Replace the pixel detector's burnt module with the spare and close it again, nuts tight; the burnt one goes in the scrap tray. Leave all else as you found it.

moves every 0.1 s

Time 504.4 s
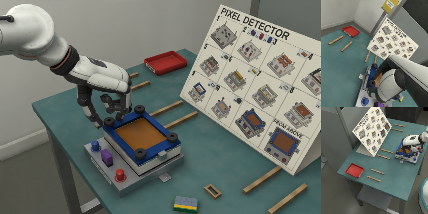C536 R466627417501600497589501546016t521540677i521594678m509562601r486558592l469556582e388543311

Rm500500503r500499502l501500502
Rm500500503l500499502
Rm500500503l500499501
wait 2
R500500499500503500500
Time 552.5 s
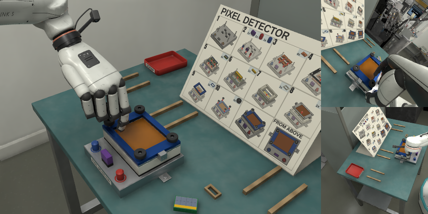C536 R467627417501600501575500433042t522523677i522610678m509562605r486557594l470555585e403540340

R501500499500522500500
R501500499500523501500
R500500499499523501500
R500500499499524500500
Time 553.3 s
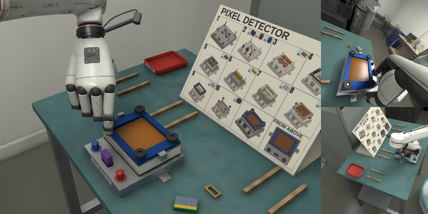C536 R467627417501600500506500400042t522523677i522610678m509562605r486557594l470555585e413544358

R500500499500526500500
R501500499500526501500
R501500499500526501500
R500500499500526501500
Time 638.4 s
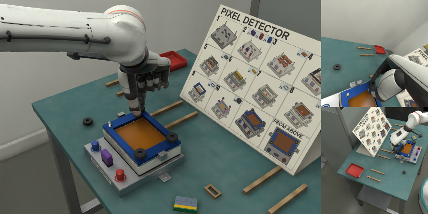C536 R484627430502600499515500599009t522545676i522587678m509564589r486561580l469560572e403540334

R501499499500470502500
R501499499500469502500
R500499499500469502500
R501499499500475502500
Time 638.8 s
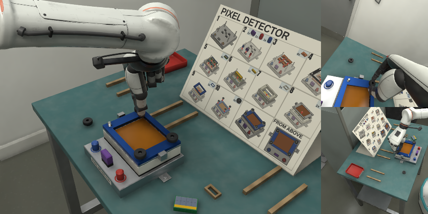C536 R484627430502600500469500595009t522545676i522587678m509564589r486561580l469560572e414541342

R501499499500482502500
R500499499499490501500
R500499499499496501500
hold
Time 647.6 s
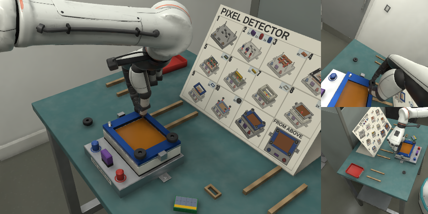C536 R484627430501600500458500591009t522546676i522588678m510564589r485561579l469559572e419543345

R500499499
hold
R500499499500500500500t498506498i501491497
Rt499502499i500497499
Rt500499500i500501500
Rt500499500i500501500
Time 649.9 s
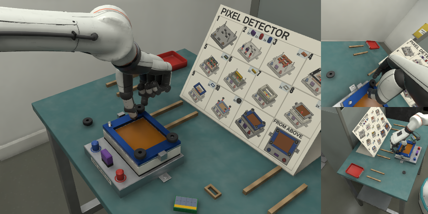C536 R484627430499600499547501588021t521536676i522597678m509561605r486557594l470556584e399540331

R500499499500521498500
R500499500500522498500
R500499500500522499500
R500498500500523499500
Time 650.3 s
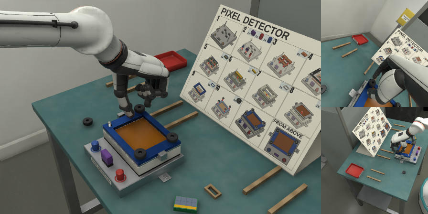C536 R484627430499600500573501568021t521536676i522597678m509561605r486557594l470556584e397540328

R500499500499523499500
R500499500499523499500
R501499500499524499500
R501499499499529499500
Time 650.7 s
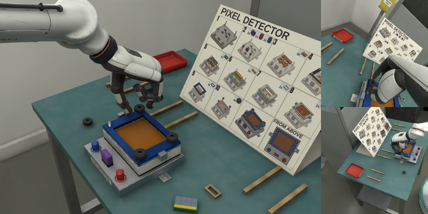C536 R484627430499600500591501543021t521536676i522597678m509561605r486557594l470556584e398540329

R501500500499535500500
R501500501499540500500
R501500501499545500500
R500500500499546500500
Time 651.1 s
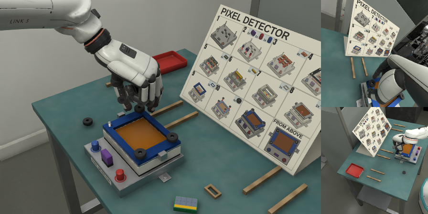C536 R485627430499600502598501480021t521536676i522597678m509561605r486557594l470556584e405540341

R500500500498548500500
R500501500498549501500
R500501500498549501500
R500501499499544501500
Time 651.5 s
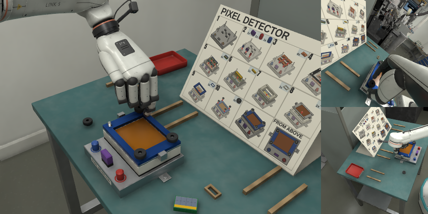C536 R485627430501600502566501425021t521536676i522597678m509561605r486557594l470556584e415546361

R501502499499535501500
R501501499499522501500t500504501i499494500
R500501499499510501500
Rt500505500i500494500
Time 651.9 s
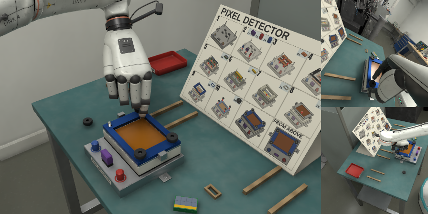C536 R485627430501600501527501404018t521538677i521594678m509561605r486557594l470556584e421551370

R500500499t500506500i501493500
Rt500506500i501493500m500500501
Rt500501500i500493500
Rt500504498i500495498r500500499
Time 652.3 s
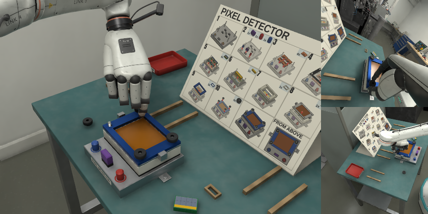C536 R485627430500600500526500403010t521543678i522588679m509561605r486557594l470556584e421551371

Rt501508497i501492497m500500496r500500496l500500498
Rt502512497i502490496l501500496
Rm500500495r500500496l501501496
R500498499500497500500m500500495r500500496l501501496
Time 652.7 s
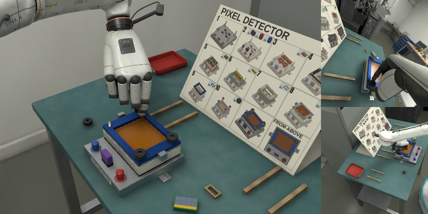C536 R485628430500600500526500403009t521544677i522587678m509562601r486557590l470556581e421551371

R500498499500491500500r500501496l501501497
R500498499501483500500m500500496r500501496l500501497
R500498499501475500500t500510497m500500496r500501496l500501497
R500498499500471500500
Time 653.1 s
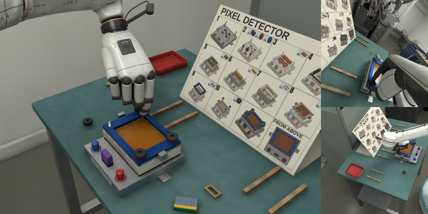C536 R485627430499600500544501410009t522544677i522587678m509562596r486558585l470557577e417548365

R500498499500469499500m500500496r500501496l500501497
R500498498501469499500
R500498498501469499500m500501496r499501497l500501498
R499498498501469499500
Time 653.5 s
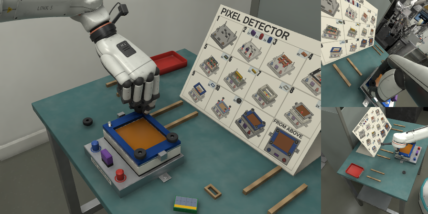C536 R485628430499600499583500445009t522544676i522587678m509563591r486559581l469559573e410543353

R499498498501469500500t500510498m500501498r499502499
R500498498501470500500
R500498498501470499500
R499498499501469499500
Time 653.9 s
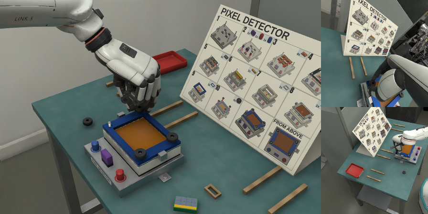C536 R485627430499600499599501489010t522544677i522587678m509564589r485560580l469559573e404540340

R499498499501470500500
R500498498501470500500
R500499498501469500500
R500499498502471500500
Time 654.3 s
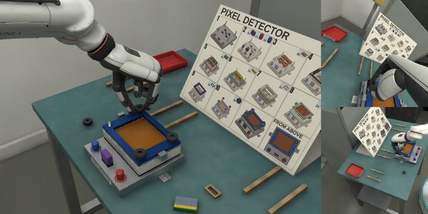C536 R485627430500600498593501536009t523545677i522587678m509564589r485560580l469559573e399540331

R500499498502474500500
R500499498501476500500
R501499498501478501500
R501498498501478501500
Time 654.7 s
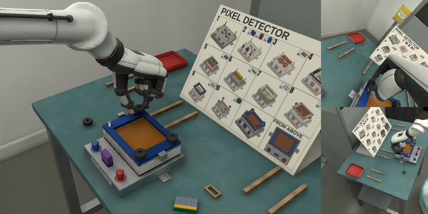C536 R484627430500600498573501568009t523545677i522587678m509564589r485560580l469559573e397540329

R500498498501478501500
R500499498501478501500t498508498i502489497r500501499
R501499498501478501500
R501499499501477501500
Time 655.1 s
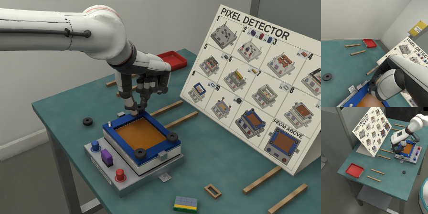C536 R484627430501600499550501587009t523545676i523588678m509564589r485561580l469559573e399540331

R500498499501475501500
R500499499500473501500
R500499499500472501500
R501499499500470502500
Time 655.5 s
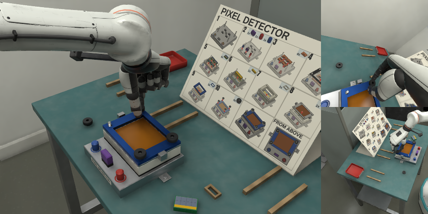C536 R484627430502600499508501600009t522545677i523588678m509564589r486561580l469559573e406540336

R501498499500469502500
R501498498500470502500
R501499498500476502500
R500499499500482502500
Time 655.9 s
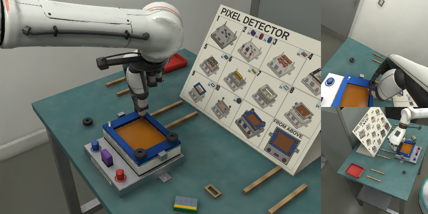C536 R484627430502600500465500594009t522545676i523588678m509564589r486561580l469559573e417542343

R500499498499490502500
hold
hold
R500499499500500500500
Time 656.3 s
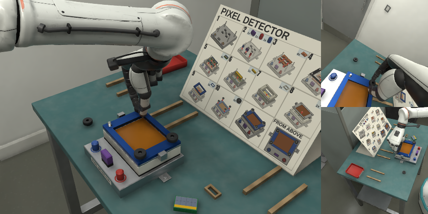C536 R484627430501600500457501590009t522546676i523588678m509564589r486561580l469559573e420543345

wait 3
Rt499506498i501490497
Rt499503499i500496499
Rt500499500i500501500
Rt500499500i500501500
Rt500498500i500501500
Rt500498500i500501500
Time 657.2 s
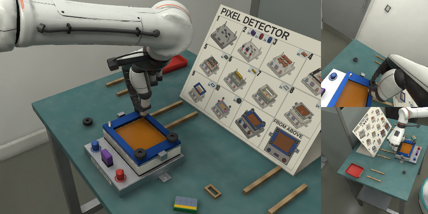C536 R485627430501600500457501590012t522544676i522590679m509564589r486561580l469559573e420543345

Rt500495500i500504500m500500501r500500501l500500501
Rt500494500i500507499m500501505r500497504l500500504
Rt500495500i499505499m500499506r500497509l500499505
Rm499500508r500500506l501497507
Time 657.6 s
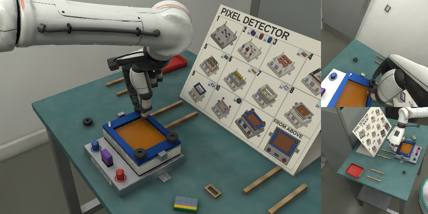C536 R485627430501600500457501590021t522537676i522597678m509563595r486558586l469558577e420543345

R499499499500501500500m499500508r500499504l501498504
R499499499500508500500m500501505r500500503l500500502
R500499500500518501500t500499500m500500503r500500503l500500502
R500498499500527500500m500500503r500500503l500500502
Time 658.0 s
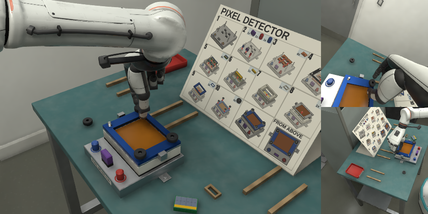C536 R485627430500600499475501597022t522537676i522598678m509563602r486558590l469557582e417542343

R499498499500533499500r500500503l501500502
R498498499501535499500m500500502l501500502
R499499499501532499500m500499502r500499502l501499501
R500499499501527498500r500499501l500499501
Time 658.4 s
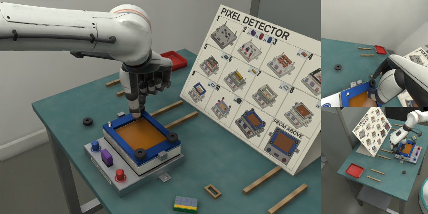C536 R484627430499600499523501597022t522536676i522597678m509562605r486557594l470556584e405540335

R500499499500525498500l500499501
R499499499500525499500
R499499500500523499500
R500499500500522498500
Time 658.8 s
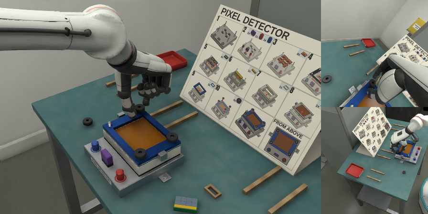C536 R484627430499600499557501582022t522536676i522597678m509562605r486557594l469555585e399540331

R500499500500522498500
R500499500500522499500
R500499500500522499500
R500499500499523499500
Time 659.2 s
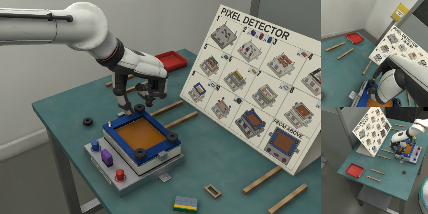C536 R485627430499600500578501562022t522536676i522597678m509562605r486557594l469555585e397540328

R500500500499524499500
R501500500499523499500
R500500499499528499500
R500500499499535500500
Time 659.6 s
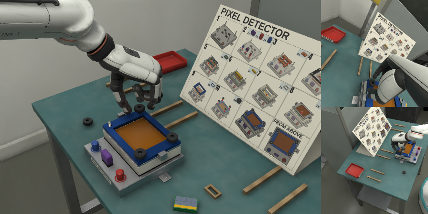C536 R485627430499600500598501521022t522536676i522597678m509562605r486557594l469555585e399540331

R501499500499539500500
R501500500499544500500
R501500500499547500500
R501501500498548500500
